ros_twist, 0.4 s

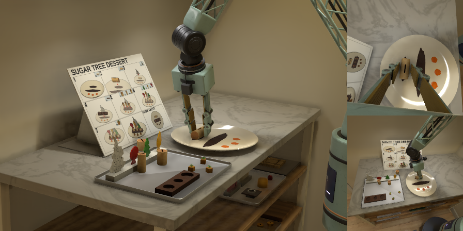R 602 -9 46, -14 -32 -94, -91 42 -1, 44. Base. Camera 583 1933 608, 6 -96 -26, -100 -7 4

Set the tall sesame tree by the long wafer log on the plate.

twist: {linear: {x: 0.000, y: 0.002, z: 0.049}, angular: {x: 0.00, y: 0.00, z: 0.00}}
gripper: {position: 0.044}
cmd_vel: {linear: {x: 0.000, y: 0.000}, angular: {z: 0.000}}
